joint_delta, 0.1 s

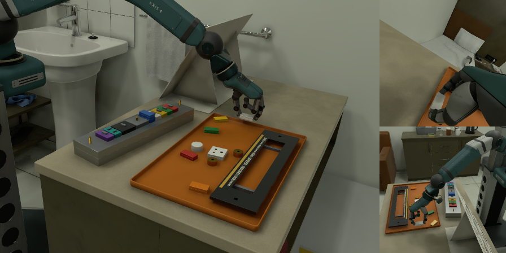R joints 71 56 67 18 23, 328 -699 44, 25 0 -97, 1 -100 0, 23, tips 15 20 124, 16 71 125, 7 44 63. Torso joints 559. Base. Camera -664 -1007 475, 81 40 -43, 47 -88 6

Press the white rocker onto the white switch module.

R504474517509497485t501509499i501491499m500500500 B500500500
